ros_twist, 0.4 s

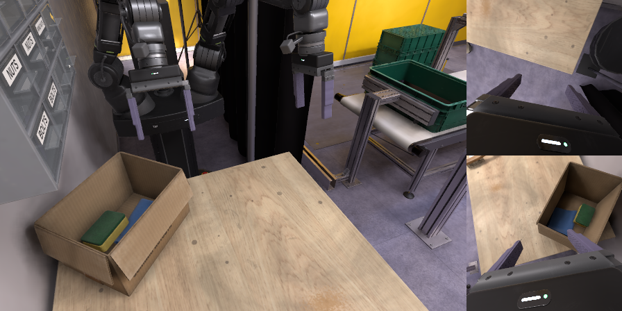R 583 -77 222, 45 -3 -89, -8 -100 0, 110. L 609 311 210, 22 5 -98, -98 -3 -22, 108. Camera 1176 -117 592, -74 26 -62, 35 94 -3

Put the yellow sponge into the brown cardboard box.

finished: true
